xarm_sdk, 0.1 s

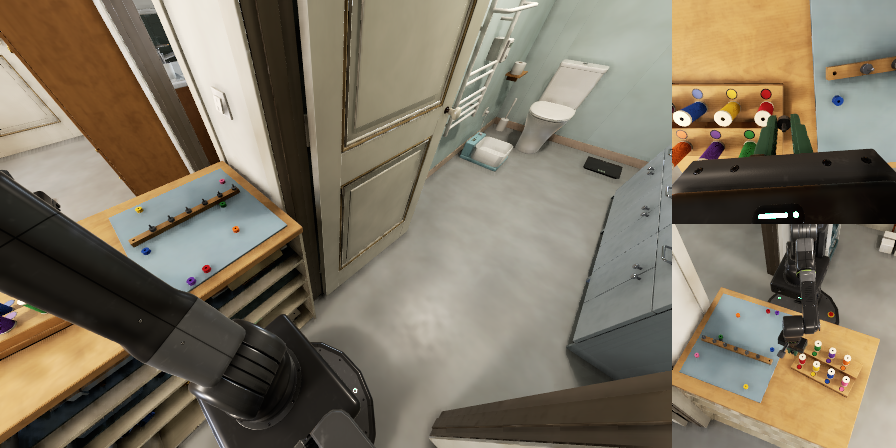R 588 176 136, 0 0 -100, -5 -100 0, 17. Base. Head -45 48. Camera -113 -55 576, 47 -47 -74, -71 -71 0
arm.set_servo_cartesian([587.8, 175.8, 136.5, 179.9, -0.2, -2.9])
arm.set_gripper_position(129)
base.move(0.0, 0.0, 0.0)
head.move(-45.1, 48.1)

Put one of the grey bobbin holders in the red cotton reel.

arm.set_servo_cartesian([576.1, 203.4, 133.6, 180.2, -0.2, -2.8])
arm.set_gripper_position(2)
base.move(-0.1, -0.1, 0.0)
